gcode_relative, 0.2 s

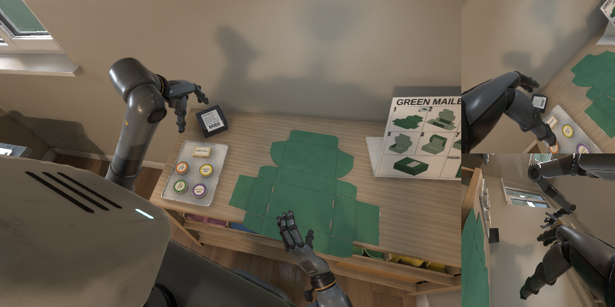R 350 -96 912, 91 36 -21, -14 74 65, 96, tips 17 -13 122, 29 106 123, 6 107 125, -18 107 121. L 459 264 1174, 0 0 -100, -100 0 0, 96, tips 17 13 122, 29 -106 123, 6 -107 125, -13 -40 67. Base. Camera 112 -113 1649, 45 36 -82, 44 -89 -15

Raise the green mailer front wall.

T1 G91 G1 X-24.5 Y-24.1 Z-29.0 A11.0 B14.7 C-5.7 S96.0
